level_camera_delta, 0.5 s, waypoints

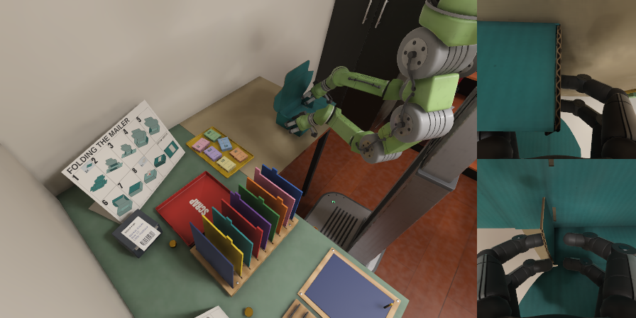R 375 847 1172, -42 81 41, -70 0 -72, 20, tips 18 -19 131, 18 16 130, -18 16 130, -18 -13 128. L 259 864 975, -53 67 51, -70 -1 -72, 5, tips 19 7 127, 18 -14 126, -18 -13 128, -18 7 128. Base. Camera 1680, 0 76 65, 100 0 0

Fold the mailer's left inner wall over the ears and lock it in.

R500504500499500500511t500496500i500507500m500507501r500490503 L500500501500500500497t499497497i500499502m500516491r500484487 B500500500
